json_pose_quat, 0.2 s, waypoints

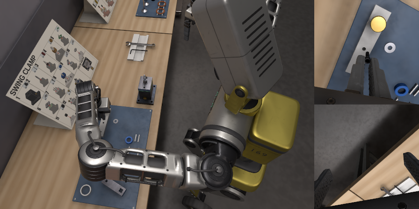R 308 -360 234, 0 0 -100, 25 97 0, 110. L 525 134 76, 0 0 -100, -86 -50 0, 9. Base. Camera 108 393 898, 24 -44 -87, -90 -44 -2
{"right": {"position": [0.308, -0.360, 0.234], "rotation": [0.001, -0.127, -0.992, -0.001], "gripper": 0.110}, "left": {"position": [0.525, 0.134, 0.076], "rotation": [0.001, 0.867, -0.499, 0.002], "gripper": 0.009}, "base": [0.000, 0.000, 0.000]}

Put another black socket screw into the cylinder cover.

{"right": {"position": [0.308, -0.361, 0.234]}, "left": {"position": [0.489, 0.068, 0.148], "rotation": [0.000, 0.923, -0.385, 0.002], "gripper": 0.000}}
